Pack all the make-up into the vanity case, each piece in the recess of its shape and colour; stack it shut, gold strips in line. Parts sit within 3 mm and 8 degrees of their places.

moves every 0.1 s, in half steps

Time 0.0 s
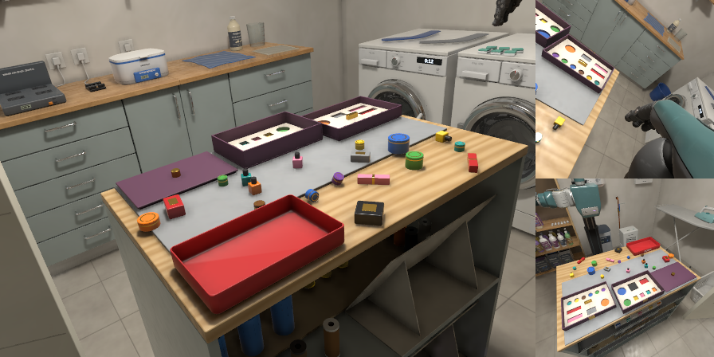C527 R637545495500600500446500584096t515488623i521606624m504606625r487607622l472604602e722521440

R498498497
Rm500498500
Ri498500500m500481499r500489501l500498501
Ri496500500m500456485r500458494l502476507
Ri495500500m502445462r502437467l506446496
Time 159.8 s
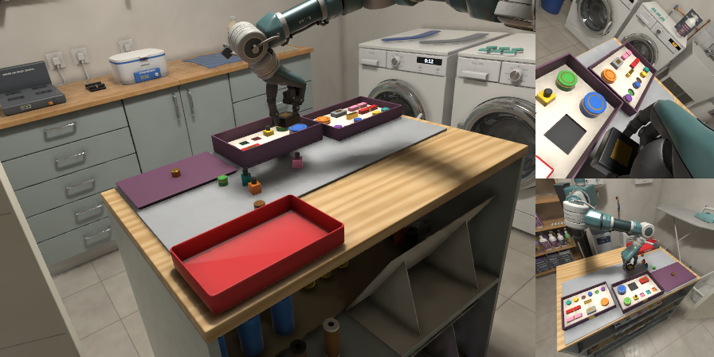C527 R500587496501600499573500568031t515515624i515577625m506545563r490542556l478542551e559515494

R463548579504516502500
R472556556504512502500e456522469
R485560531504508502500
R492550510501504502500
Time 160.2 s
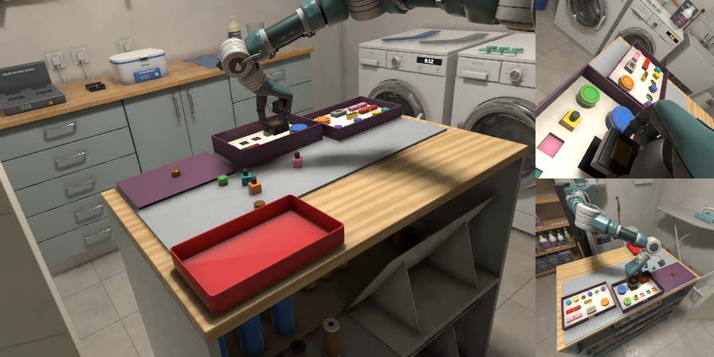C527 R494598509501600500580500560031t515515624i515577625m506545563r490542556l478542551e551520489

R500536500
R502520496501500502500
R502508496
hold
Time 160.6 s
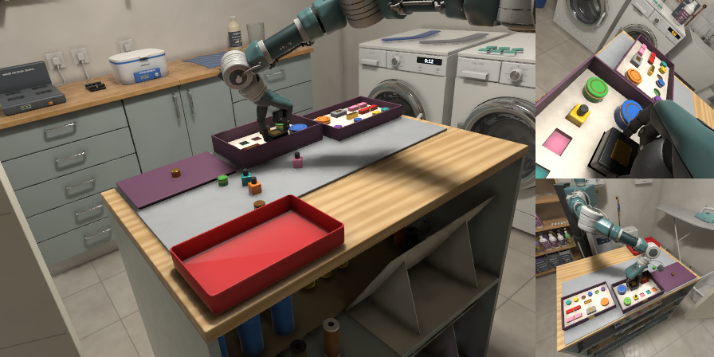C527 R493603509500600500580500560031t515515624i515577625m506545563r490542556l478542551e550522488

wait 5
R503496498
hold
hold
R503498498
R505500497504500500500
R508504497512500500500
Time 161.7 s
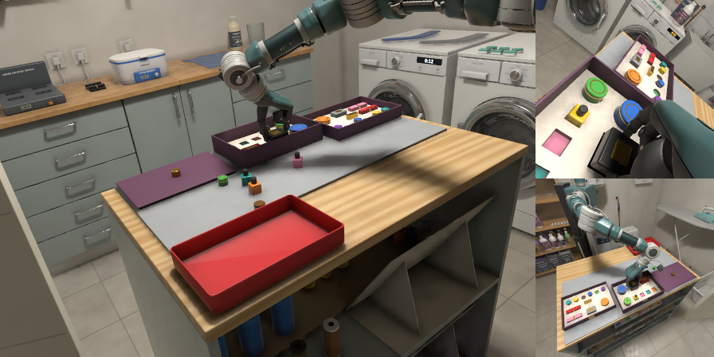C527 R494604509500600502580499560031t515515624i515577625m506545563r490542556l478542551e550522488

R507506496513500501500
R505508497
R502506496
R503504493
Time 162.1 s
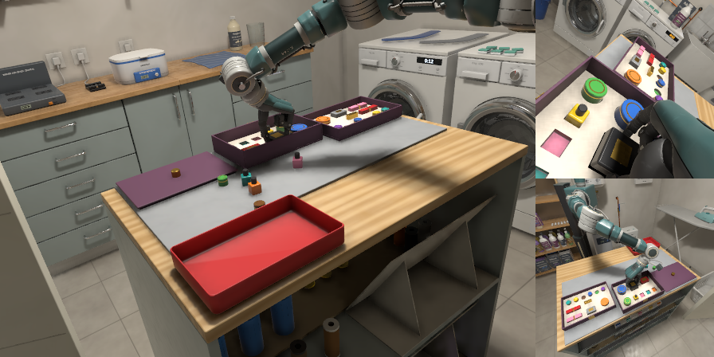C527 R494605509500600506580497560031t515515624i515577625m506545563r490542556l478542551e549523488

R502500492
R502500496496500500500
R503500501491500501500
R504502502491500501500
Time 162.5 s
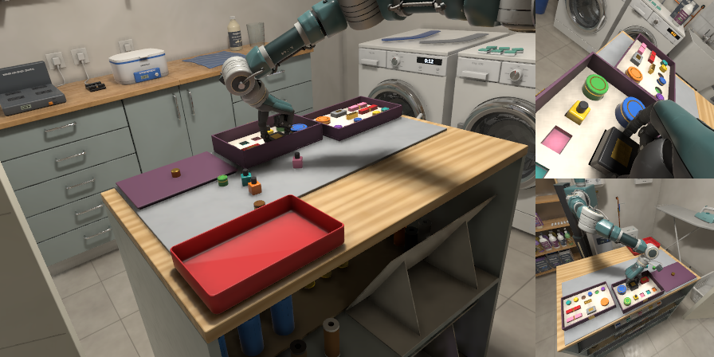C527 R494606509499600503580499560031t515515624i515577625m506545563r490542556l478542551e549523488

R504502502494500502500
R503502501
hold
hold
hold
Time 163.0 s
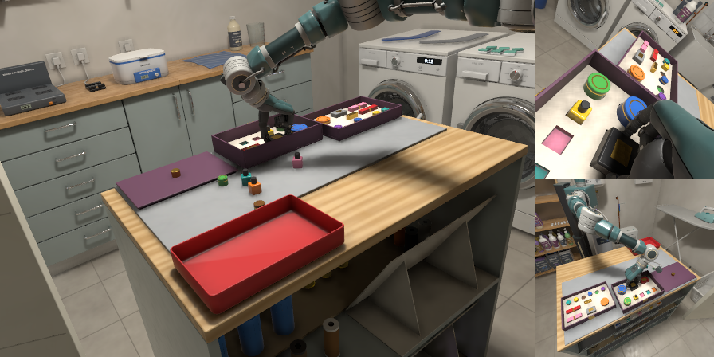C527 R494607509499600501580501560031t515515624i515577625m506545563r490542556l478542551e550523488

R503500498t500506500i500494500
R503502498t501500500i500499500
R500500496t500499500i500501500
R497496495t500499500i500501500
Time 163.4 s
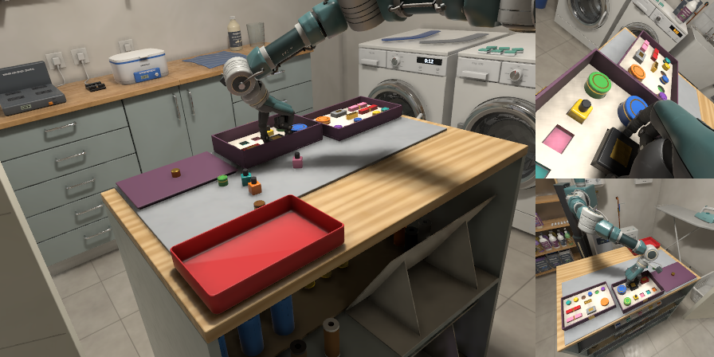C527 R494607509499600501580501560033t515513624i515579625m506545563r490542556l478542551e550524488

R498488494t499498500i500502500
R502478496t500497500i500502500
R504460495500496500500i500502500
R501448490500490500500
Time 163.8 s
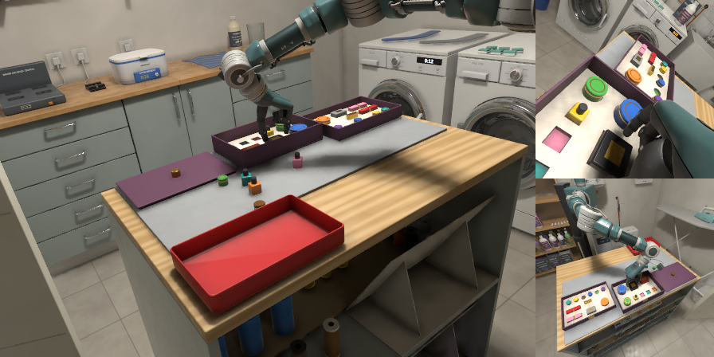C527 R493602508499600501579500561037t515511624i515581625m506545563r490542556l478542551e550522489

R498450475502478499500i500502500m500499505r500500503l501498502
R495460458502470499500m500500506r500499504l500499503
R491472446501464497500m500500506r500498507l500499504
R489480443501462497500t500501500m500500506l500499503
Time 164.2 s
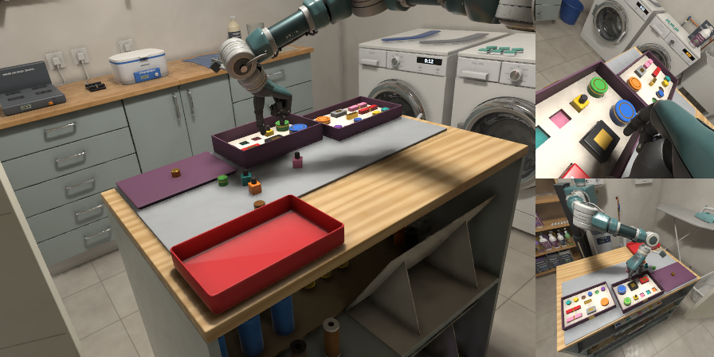C527 R492594500500600501564499577038t515510624i515583625m506545569r490541562l478541554e553517490

R491488442502462499500m500499505r500500504l501497504
R491492442502462499500m500499504r500500502l501498503
R491494442502462499500r500500502l501500503
R490496440502460499500r500500502l500500502
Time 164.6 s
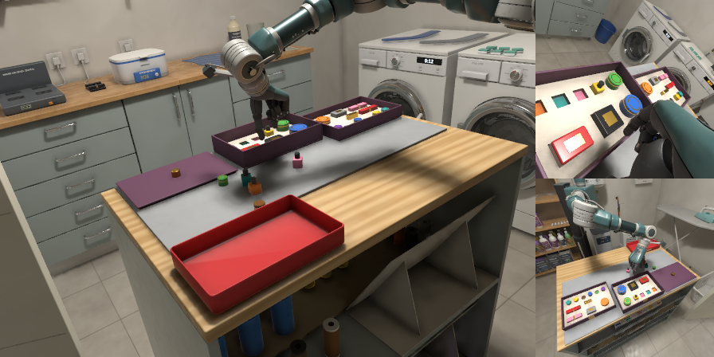C527 R490593488500600503540498592037t515511624i515583625m506544574r490540565l479539558e553515490

R490498440502460499500l500500501e493488493
R491498442502462499500l500500501
R491500442502462499500
R491502442502462499500
